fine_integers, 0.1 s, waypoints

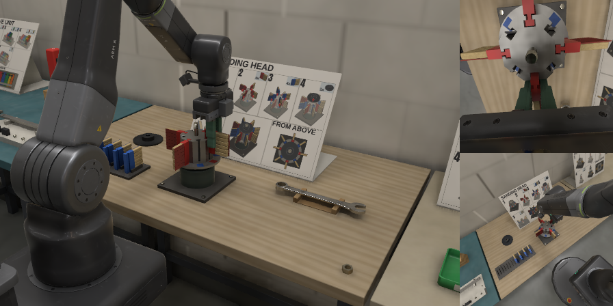R 507 -29 135, 0 0 -100, 100 -5 0, 11. Base. Camera -416 -582 603, 79 44 -42, 49 -87 1
50676,-2903,13525,22702,21687,-59,1098,0,0,0

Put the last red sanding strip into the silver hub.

50667,-2888,12966,22681,21705,12,0,74,-51,0
